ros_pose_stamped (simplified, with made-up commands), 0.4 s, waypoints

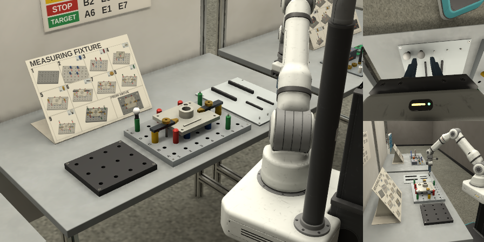R 313 -535 83, 0 1 -100, 25 97 1, 34. Camera -390 1185 949, 49 -72 -48, -83 -56 0
pose: {position: {x: 0.3131, y: -0.5350, z: 0.0826}, orientation: {x: -0.128, y: -0.992, z: -0.007, w: 0.001}}
gripper: {position: 0.0343}

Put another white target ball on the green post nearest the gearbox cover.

pose: {position: {x: 0.3088, y: -0.5409, z: 0.0752}, orientation: {x: -0.129, y: -0.992, z: -0.004, w: 0.001}}
